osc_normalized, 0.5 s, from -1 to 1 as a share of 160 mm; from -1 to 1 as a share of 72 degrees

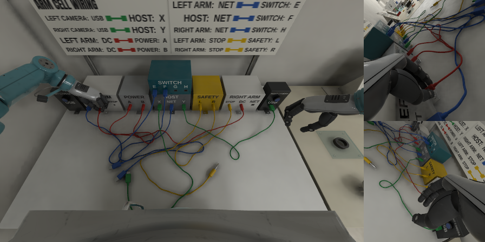R 370 -359 173, 0 0 -100, 64 77 0, 28, tips 16 25 124, 24 68 125, 7 69 125. L 535 365 53, 4 0 -100, -2 100 0, 8, tips 15 -33 124, 23 -56 126, 6 -56 125. Base. Head 0 55. Camera 125 0 547, 57 0 -82, 0 -100 0

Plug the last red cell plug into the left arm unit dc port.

[0.000, 0.000, 0.000, 0.000, 0.000, 0.000, 0.43, 0.000, 0.000, 0.000, 0.000, 0.000, 0.000, 0.000, 0.000, 0.000, 0.028, 0.001, -0.003, 0.000, 0.000, 0.000, 1.00, -0.006, -0.008, -0.001, -0.002, 0.011, -0.006, -0.001, 0.007, -0.004, 0.000, 0.000, 0.000, 0.000, 0.000]
